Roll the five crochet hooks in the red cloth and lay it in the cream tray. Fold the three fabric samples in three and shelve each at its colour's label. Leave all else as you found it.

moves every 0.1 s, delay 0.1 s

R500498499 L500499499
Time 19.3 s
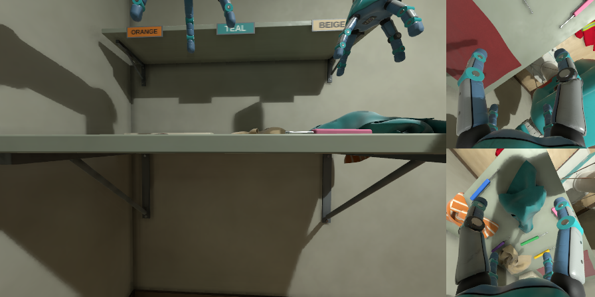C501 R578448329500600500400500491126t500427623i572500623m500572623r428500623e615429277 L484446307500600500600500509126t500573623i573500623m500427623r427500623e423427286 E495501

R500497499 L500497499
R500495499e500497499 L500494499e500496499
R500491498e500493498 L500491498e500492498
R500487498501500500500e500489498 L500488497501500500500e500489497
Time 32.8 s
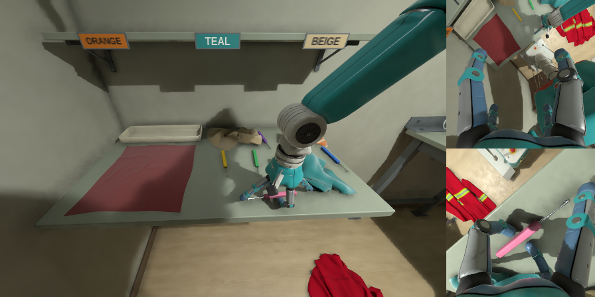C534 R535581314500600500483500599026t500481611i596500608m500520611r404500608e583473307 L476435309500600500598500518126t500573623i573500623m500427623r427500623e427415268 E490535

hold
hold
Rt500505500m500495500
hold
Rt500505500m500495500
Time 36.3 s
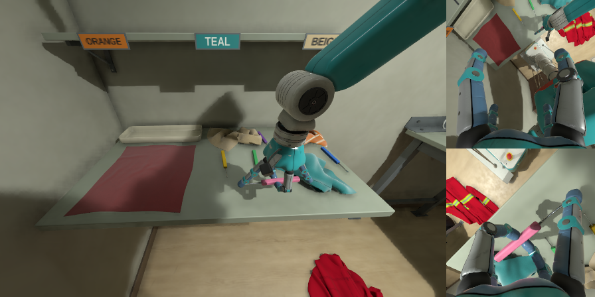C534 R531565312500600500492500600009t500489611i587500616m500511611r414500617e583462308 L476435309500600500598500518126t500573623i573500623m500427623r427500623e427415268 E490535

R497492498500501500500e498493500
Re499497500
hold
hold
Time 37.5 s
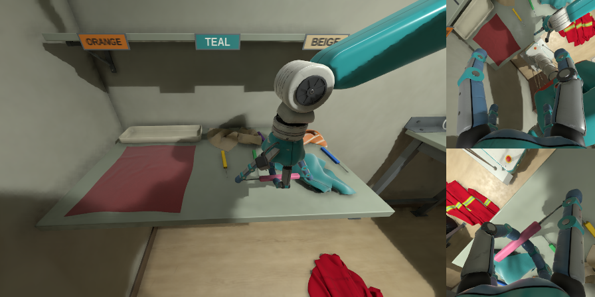C534 R530562312500600500494500600009t500489611i587500616m500511611r414500617e594476304 L476435310500600500598500518126t500573623i573500623m500427623r427500623e427415268 E490535

Re511536486
Re508536485
Re505536484
Re503536483
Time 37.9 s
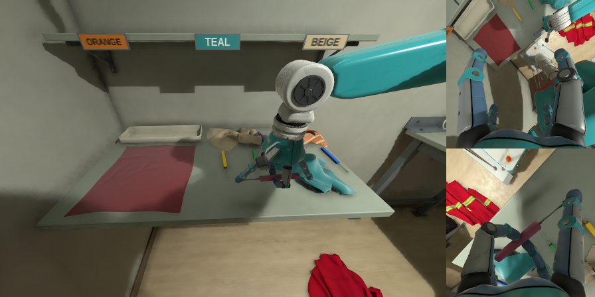C534 R530563312500600500494500600009t500489611i587500616m500511611r414500617e599492298 L476435309500600500598500518126t500573623i573500623m500427623r427500623e427415268 E490535

Re500536482
Re497536480
Re493535479
Re490534479
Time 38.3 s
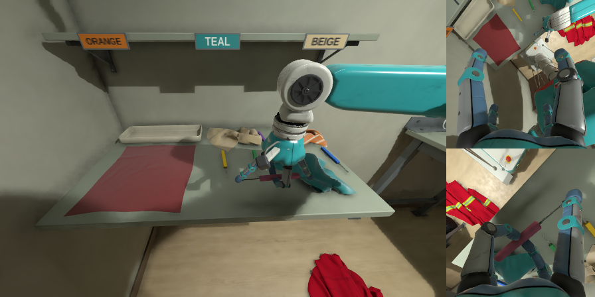C534 R530562312500600500494500600009t500489611i587500616m500511611r414500617e599507290 L476435309500600500598500518126t500573623i573500623m500427623r427500623e427415268 E490535

Re488534478
Re485531478
Re489520485
hold
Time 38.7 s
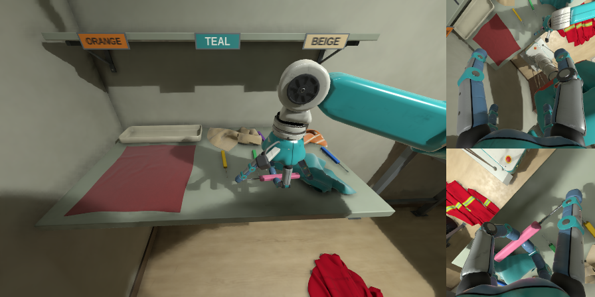C534 R530562312499600500494500600009t500489611i587500616m500511611r414500617e594522281 L476435310500600500598500518126t500573623i573500623m500427623r427500623e427415268 E490535

hold
hold
B504500503
B516500510
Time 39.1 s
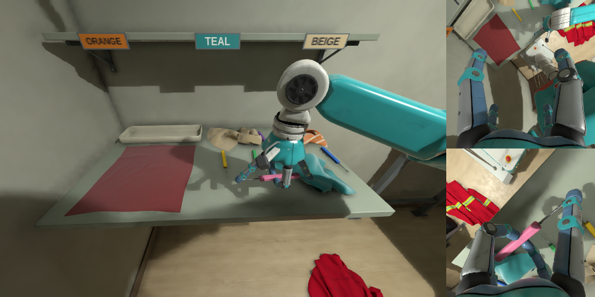C534 R530562312500600500494500600009t500489611i587500616m500511611r414500617e593523279 L476435309500600500598500518126t500573623i573500623m500427623r427500623e427415268 E490535

R500499501 B530501521
B542501531
R498500503 L497501505 B551501537
B556502541
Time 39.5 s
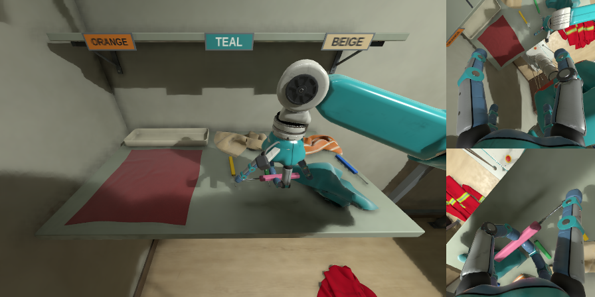C534 R530562312500600500494500600009t500489611i587500616m500511611r414500617e593523280 L476435309500600500598500518126t500573623i573500623m500427623r427500623e427415268 E490535

B556504537
B552504530
B544505519
B531506507
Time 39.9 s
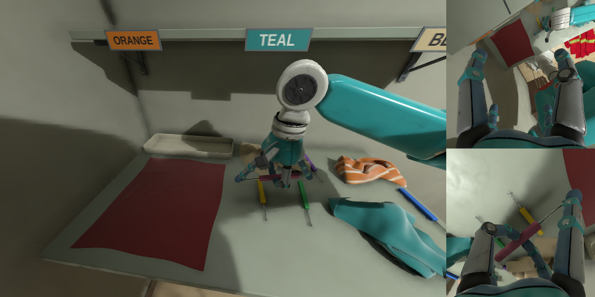C534 R529562312500600500494500600009t500489611i587500616m500511611r414500617e593523279 L476435310500600500598500518126t500573623i573500623m500427623r427500623e427415268 E490535

L502496494 B516507493
R502497495
hold
hold
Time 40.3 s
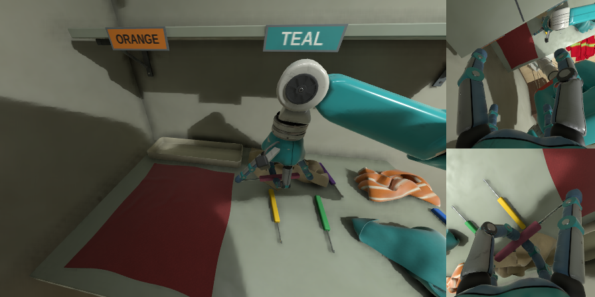C534 R530562312500600500494500600009t500489611i587500616m500511611r414500617e593523279 L476435309500600499598500518126t500573623i573500623m500427623r427500623e427415268 E490535

hold
L500499500 B500500500 E501504
E503522
E505547
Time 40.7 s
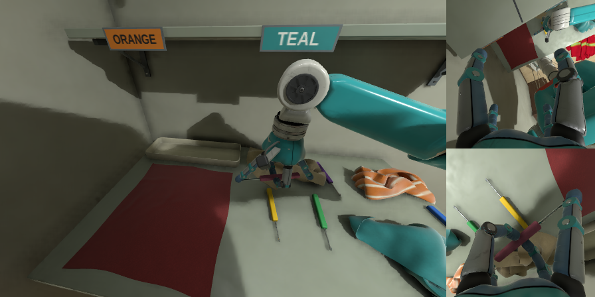C535 R530562312500600500494500600009t500489611i587500616m500511611r414500617e593523279 L476435309500600499598500518126t500573623i573500623m500427623r427500623e427415268 E490535

L499499499 E507565
E507562
E505541
hold
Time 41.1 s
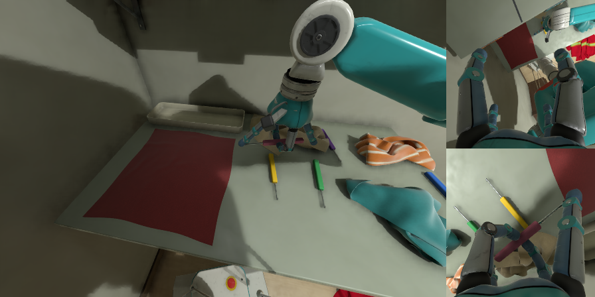C547 R532558314500600500497500600009t500489611i587500616m500511611r414500617e594518280 L478430313500600499599500515126t500573623i573500623m500427623r427500623e428410273 E491548

R499498499
Rt500503499m500493496
hold
hold
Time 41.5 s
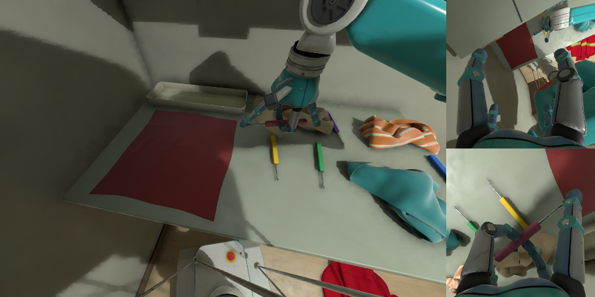C551 R532556315500600500498500600009t500489611i587500616m500511611r414500617e594517281 L479429315500600500599500514126t500573623i573500623m500427623r427500623e428409275 E492552

hold
R492500499500501500500e496497506
R482502500500503500500e489494511
R471504502500506500500e478498511
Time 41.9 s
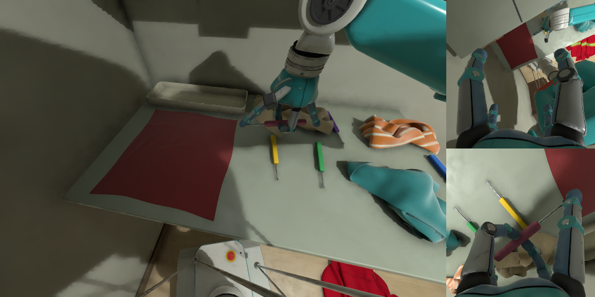C551 R531556315500600500498500600009t500489612i587500616m500511611r414500617e594516282 L479428315500600500599500514126t500573623i573500623m500427623r427500623e428408275 E492552

R464506504500507500500
R461507503500507500500
R461506502501506500500
R462507503501505500500
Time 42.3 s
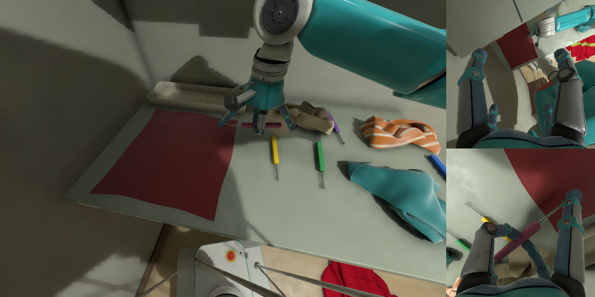C551 R517560317500600500508500600009t500489612i587500616m500511611r414500617e581517286 L479428315500600500599500514126t500573623i573500623m500427623r427500623e428408275 E492552

R463507505500505501500
R463507505500504501500t500504497m500495496
R462508505500503500500
R461508505501502500500
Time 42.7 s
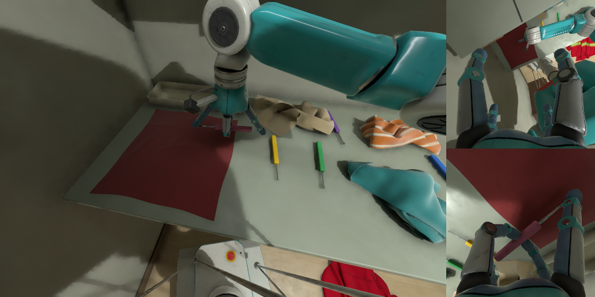C551 R500564319500600499515501599009t500489612i587500616m500511611r414500617e565516287 L479428315500600500599500514126t500573623i573500623m500427623r427500623e428408275 E492552

R461508505501502500500
R461508506
R462508506500501500500
R469506504
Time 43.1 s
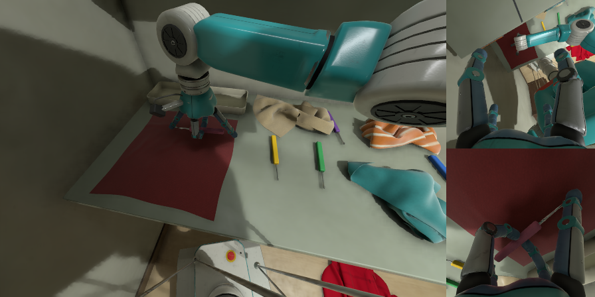C551 R483568321500600500518500598009t500489611i587500616m500511611r414500617e546511287 L479428315500600500599500514126t500573623i573500623m500427623r427500623e428408275 E492552

R479503503e474482500
R490500502
L501498499
hold
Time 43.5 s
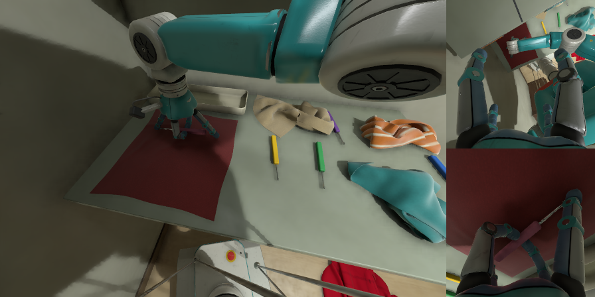C551 R473571323501600500519500598009t500489611i587500616m500511611r414500617e534504287 L479428315500600500599500514126t500573623i573500623m500427623r427500623e428408275 E492552

hold
hold
hold
hold
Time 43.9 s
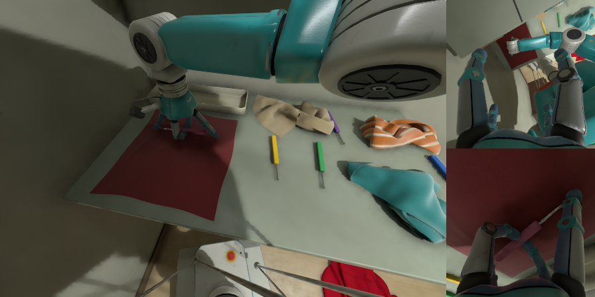C551 R473571323500600500518500598009t500489611i587500616m500511611r414500617e534504287 L479428315500600500599500514126t500573623i573500623m500427623r427500623e428408275 E492552

Re502496504
hold
R500499500e501494506
R500503499e500495504
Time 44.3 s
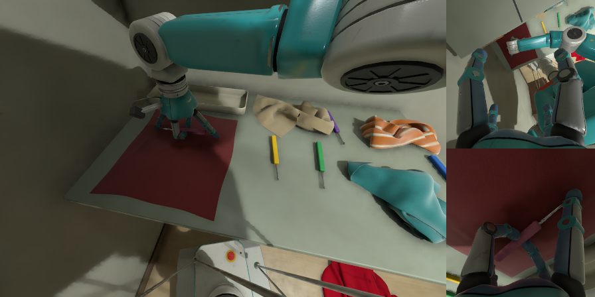C551 R473571323500600500518500598009t500489611i587500616m500511611r414500617e535503288 L479428315500600500599500514126t500573623i573500623m500427623r427500623e428408275 E492552

R501506500e498497501
R500507500
R500505500
hold
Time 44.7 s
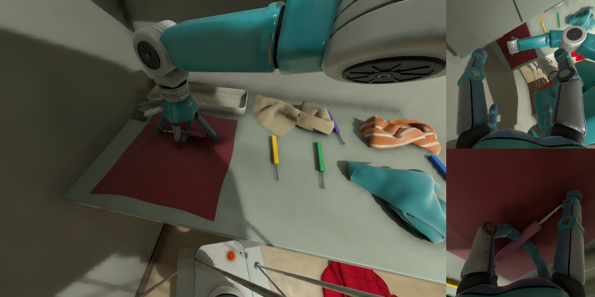C551 R473574323500600500519500598009t500489611i587500616m500511611r414500617e534501288 L479428315500600500599500514126t500573623i573500623m500427623r427500623e428408275 E492552

hold
hold
Rt500503498i501500500m500495497r499500499
Rt500500498i504500497m500498498r496500497
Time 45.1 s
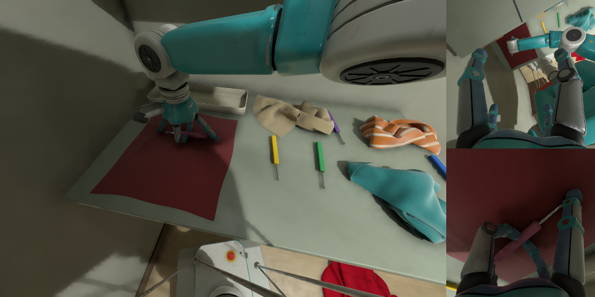C551 R473574323500600500518500598009t500489611i587500616m500511611r414500617e533501288 L479428315500600500599500514126t500573623i573500623m500427623r427500623e428408275 E492552

Rt500496500m500503500
Rt500495500i509500493m500505500r490500492
Rt500495500m500506500
Rt500497500
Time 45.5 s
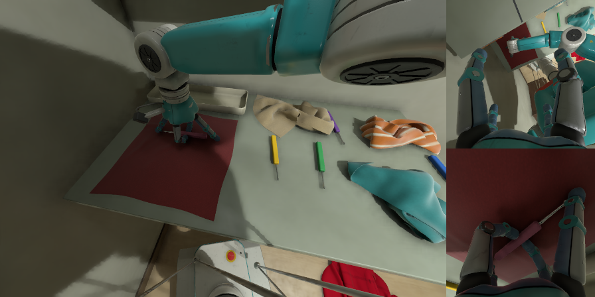C551 R473574323500600500518500598014t500486611i590500614m500513611r411500615e533501288 L479428315500600500599500514126t500573623i573500623m500427623r427500623e428408275 E492552

Rm500502500r497500497
Ri502500498r497500497
hold
Ri502500498
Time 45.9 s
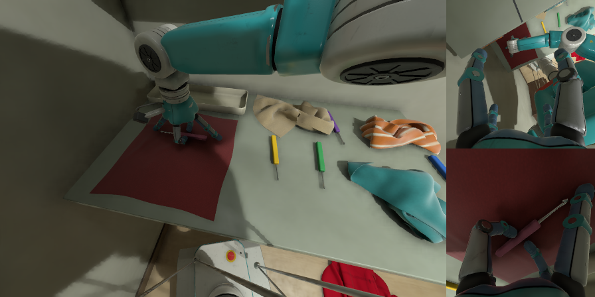C551 R473574323500600500518500598021t500483611i595500610m500517611r407500611e533501288 L479428315500600500599500514126t500573623i573500623m500427623r427500623e428408275 E492552

hold
hold
R500489499t500499500m500501500
R501479499500499500500t500498500m500502500
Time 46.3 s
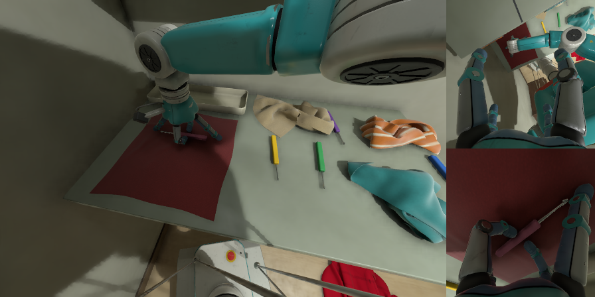C551 R473574323500600500518500598021t500483611i594500610m500517611r406500611e533501288 L479428315500600500599500514126t500573623i573500623m500427623r427500623e428408275 E492552

R507473497500495500500
R515472493500490500500
R521479491500485500500
R524486489500483500500m500501500
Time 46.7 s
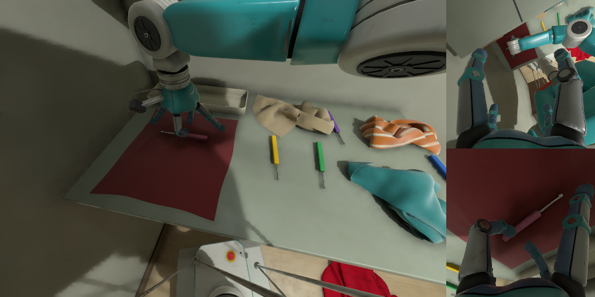C551 R476564322500600500511500599024t500481611i594500610m500519611r406500611e542502292 L479428315500600500599500514126t500573623i573500623m500427623r427500623e428408275 E492552

R524490489500483500500
R524492489500483500500
R524493490499482500500
R523494490499482500500
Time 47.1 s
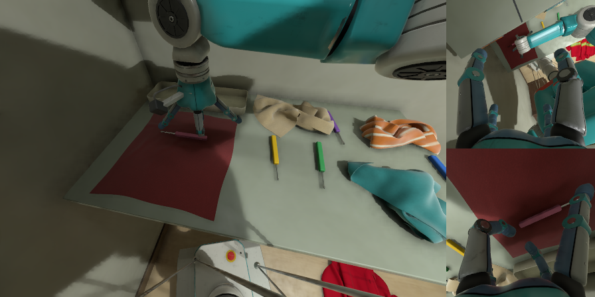C551 R487560318500600501485499599025t500481611i595500610m500519611r406500611e556504295 L479428315500600500599500514126t500573623i573500623m500427623r427500623e428408275 E492552

R522495491500483500500e525497505
R522496492500483500500
R523497493500482499500
R523498493500482499500
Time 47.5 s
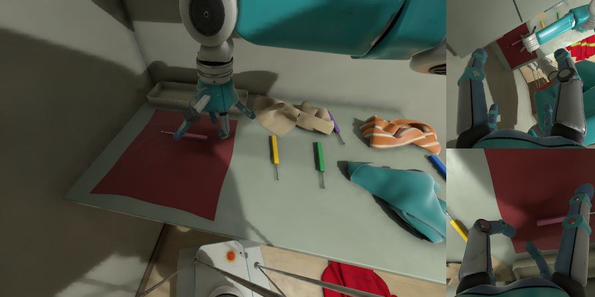C551 R497559314500600500459500591025t500481611i595500610m500520611r406500611e567504297 L479428315500600500599500514126t500573623i573500623m500427623r427500623e428408275 E492552

R523499494499483500500
R523499494499483500500
R523499495500483500500
R522500495500483500500
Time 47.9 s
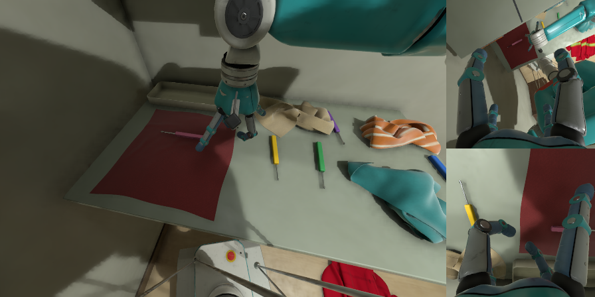C551 R507559312500600500436500577025t500481611i595500610m500520611r406500611e578503298 L479428315500600500599500514126t500573623i573500623m500427623r427500623e428408275 E492552

R522500496500483500500
R522500496500482500500
R522501496500482500500
R521503495500483500500
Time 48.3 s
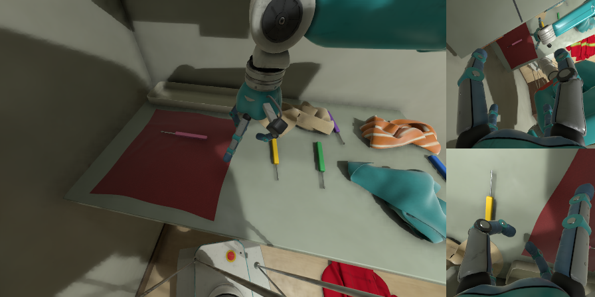C551 R516559310500600500418500558025t500481611i595500610m500520611r406500611e587500297 L479428315500600500599500514126t500573623i573500623m500427623r427500623e428408275 E492552

R520504495500483500500
R520504496500483500500
R521505496500483500500
R521506496500483500500
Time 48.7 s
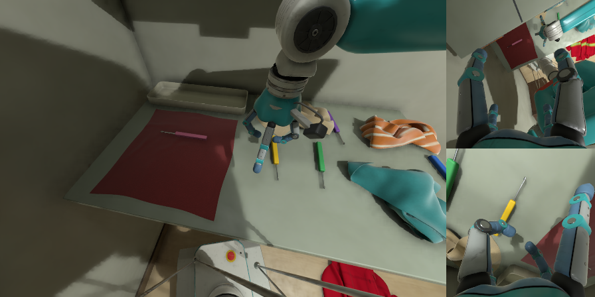C551 R525562309500600500406500534025t500481611i595500610m500520611r406500611e596498296 L479428315500600500599500514126t500573623i573500623m500427623r427500623e428408275 E492552

R517504497500486500500
R511503497500490500500
R505501498
hold
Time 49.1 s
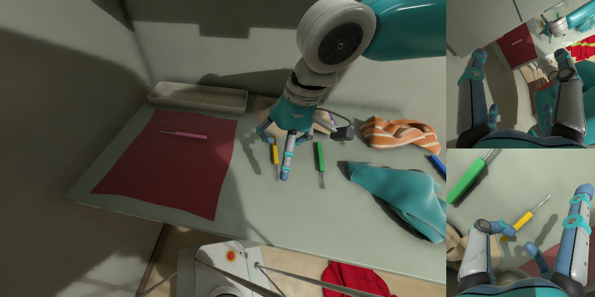C551 R532564307500600500401500514025t500481611i595500610m500520611r406500611e602496294 L479428315500600500599500514126t500573623i573500623m500427623r427500623e428408275 E492552

R500498500500500500500
hold
R500499499
R500504499
R501509500
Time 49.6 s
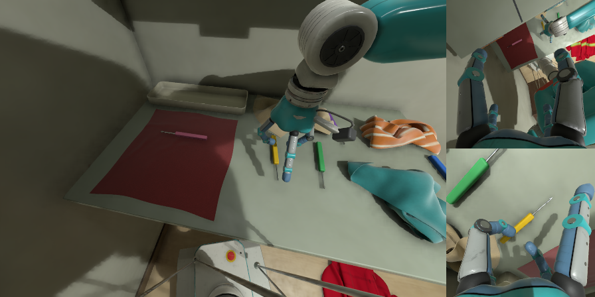C551 R533565307500600500401500513025t500481611i595500610m500520611r406500611e603496294 L479428315500600500599500514126t500573623i573500623m500427623r427500623e428408275 E492552

R500511500
R500512500
R499511500
R499510500
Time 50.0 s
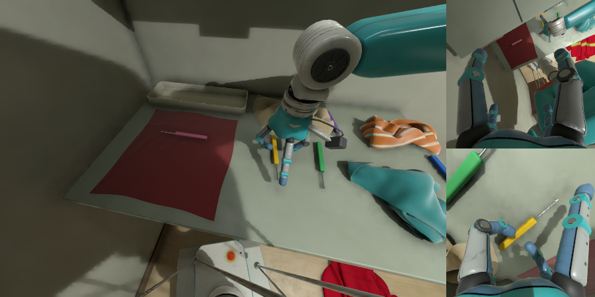C551 R533571308500600499401500513025t500481611i595500610m500520611r406500611e602499293 L479428315500600500599500514126t500573623i573500623m500427623r427500623e428408275 E492552

R499510500
R499510500
R499505499
hold
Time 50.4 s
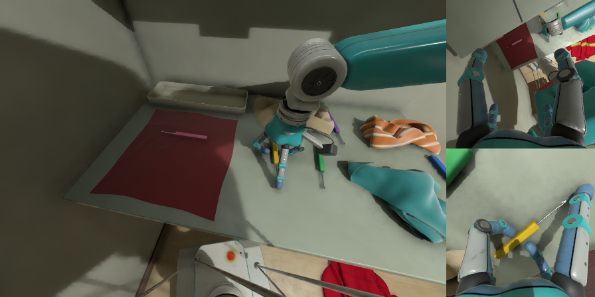C551 R532576308500600500401500513025t500481611i595500610m500520611r406500611e600501292 L479428315500600500599500514126t500573623i573500623m500427623r427500623e428408275 E492552

Rr496500497
hold
Rt500504500i502500498m500496500r498500498
Rt500505500
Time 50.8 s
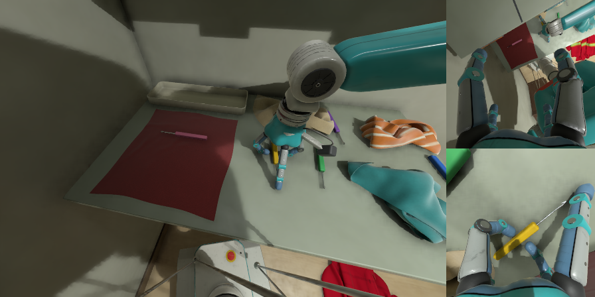C551 R532576308500600500401500513025t500481611i595500610m500520611r404500608e600502292 L479428315500600500599500514126t500573623i573500623m500427623r427500623e428408275 E492552

Rm500495500
Rt500504500m500495500
Rt500504500i502500498m500495500
Rt500504500m500495500
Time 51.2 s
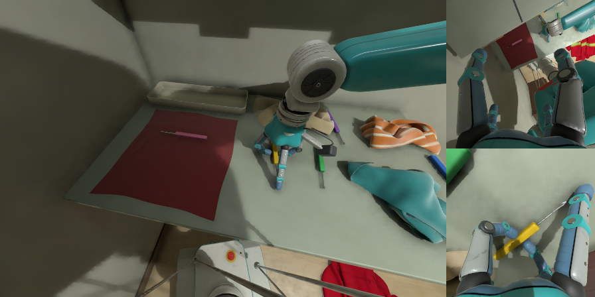C551 R532576308500600500401500513015t500486611i594500610m500514611r404500608e600502292 L479428315500600500599500514126t500573623i573500623m500427623r427500623e428408275 E492552

Rt500504500m500495500
Rt500500499m500499499
Rt500502498i501500499m500496497r502500502
Rt500503497i498500502m500495496r505500504
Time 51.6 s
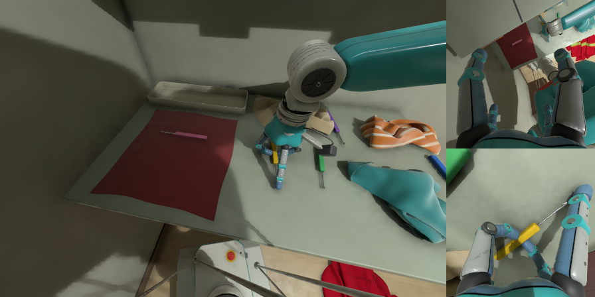C551 R532576308500600500401500513010t500488611i594500611m500512612r404500608e600501292 L479428315500600500599500514126t500573623i573500623m500427623r427500623e428408275 E492552

Ri496500503
Ri496500503r505500504
Ri496500503m500495497r505500504
Ri495500504r505500504
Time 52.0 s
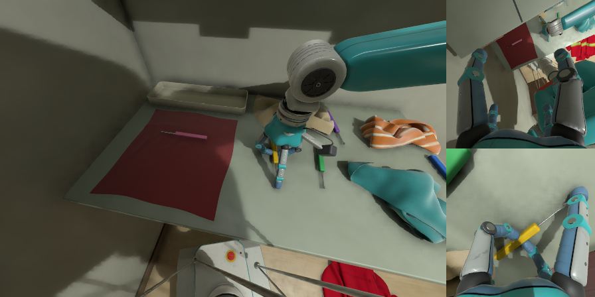C551 R532576308500600500401500513009t500489610i590500613m500511611r407500611e600501292 L479428315500600500599500514126t500573623i573500623m500427623r427500623e428408275 E492552

Ri494500504r505500504
Ri496500503r505500504
R500496499
R500492500
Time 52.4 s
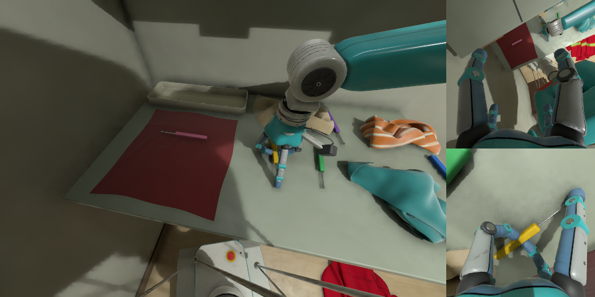C551 R532575308500600500401500513009t500489610i589500615m500511611r409500613e600501292 L479428315500600500599500514126t500573623i573500623m500427623r427500623e428408275 E492552

R500490500r505500503
R500490500
R500493499
Rr504500502
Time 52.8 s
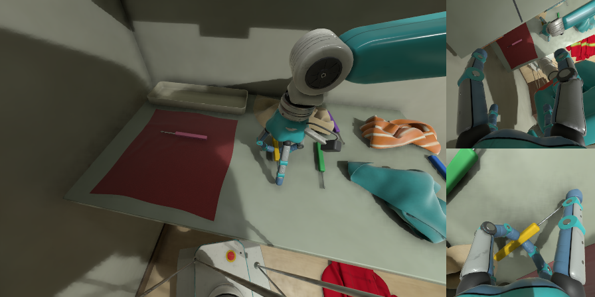C551 R532572308500600500401500513009t500489610i587500616m500511611r415500617e601500292 L479428315500600500599500514126t500573623i573500623m500427623r427500623e428408275 E492552

Rr505500503
hold
R500497500
R496492501500503500500
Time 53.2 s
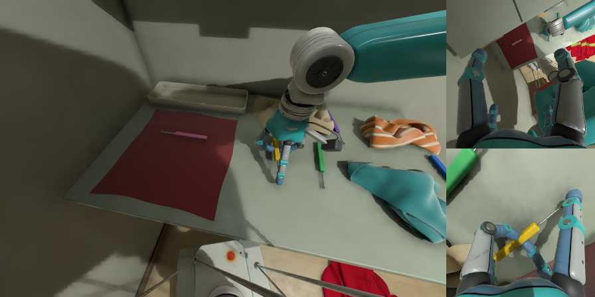C551 R532572308500600500401500513009t500489610i587500616m500511611r419500619e601500292 L479428315500600500599500514126t500573623i573500623m500427623r427500623e428408275 E492552

R491486502500508500500
R485480503500512500500
R481476503500515500500
R480481503500517500500
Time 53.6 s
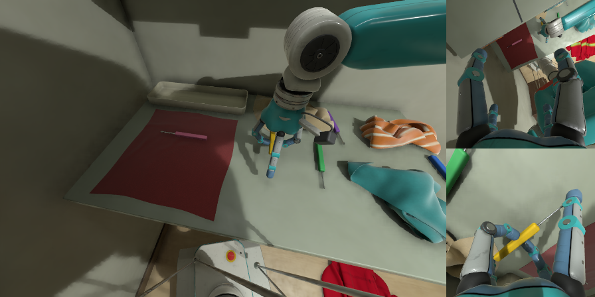C551 R528566309500600500404500526009t500489610i587500616m500511611r420500620e598499294 L479428315500600500599500514126t500573623i573500623m500427623r427500623e428408275 E492552

R480490503500518500500
R482496503500518499500
R483498504500517499500e483503504
R485498504501517500500
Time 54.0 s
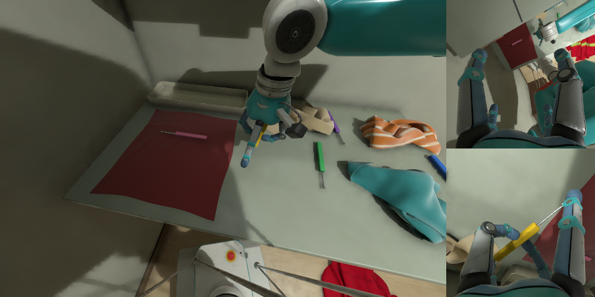C551 R519562311500600499414501551009t500489610i587500616m500511611r420500620e591501296 L479428315500600500599500514126t500573623i573500623m500427623r427500623e428408275 E492552

R486498503501517500500
R486498502500517500500
R486499502500517500500
R486499503500517501500
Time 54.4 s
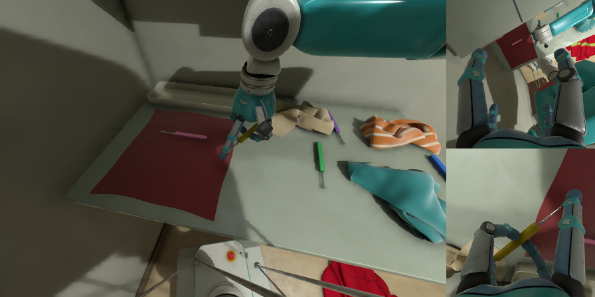C551 R513562312500600500430501571009t500489610i587500616m500511611r420500620e584503297 L479428315500600500599500514126t500573623i573500623m500427623r427500623e428408275 E492552

R487498503500517500500
R488498504500517500500
R487497504501517500500
R485498504501517500500
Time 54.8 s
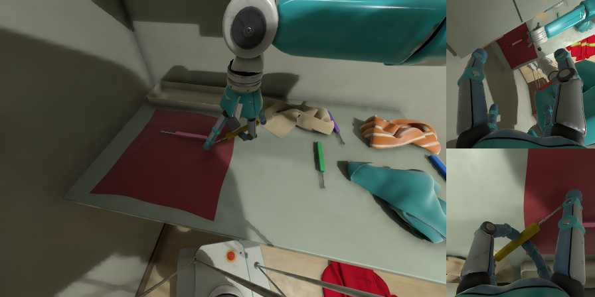C551 R507562314500600499451501587009t500489610i587500616m500511611r420500620e578505296 L479428315500600500599500514126t500573623i573500623m500427623r427500623e428408275 E492552

R484498505500517500500
R484497505500518500500
R482497505500517500500
R479498507501517500500
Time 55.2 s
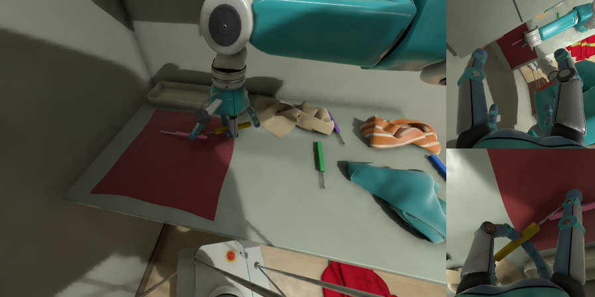C551 R500562316500600499476501597009t500489610i587500616m500511611r420500620e570506295 L479428315500600500599500514126t500573623i573500623m500427623r427500623e428408275 E492552

R477499508501517500500
R472500509500517500500
R468502510500516501500
R465506512501514501500
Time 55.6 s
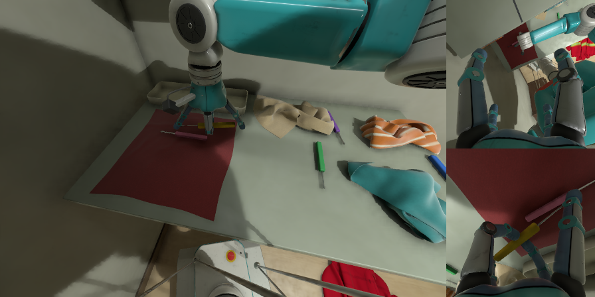C551 R489563321500600499501501600009t500489610i587500616m500511611r420500620e558506295 L479428315500600500599500514126t500573623i573500623m500427623r427500623e428408275 E492552

R466511514501512500500
R471510513501508500500
R479507509501505500500
R489503504
